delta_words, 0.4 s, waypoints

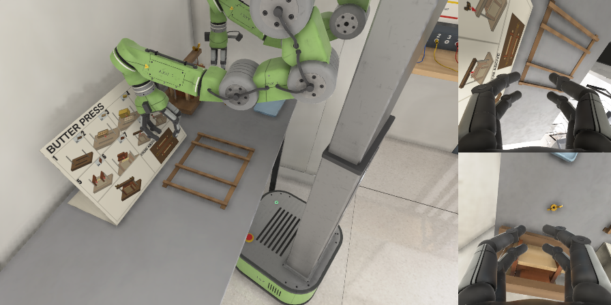R -38 671 1100, 0 100 0, -7 0 -100, 26, tips 18 -21 147, 18 21 146, -18 21 146, -18 -21 146. L -194 659 694, 26 96 -10, 97 -26 -2, 46, tips 18 30 146, 18 -31 147, -18 -31 146, -18 31 146. Base. Camera 819, 0 74 68, 100 0 0

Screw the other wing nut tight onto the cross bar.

R right 12 down 22 near 22 ccw 27 close 1i500500500m500500500r500500500 L right 0 open 1t500500500i500499499m500500500r500500500
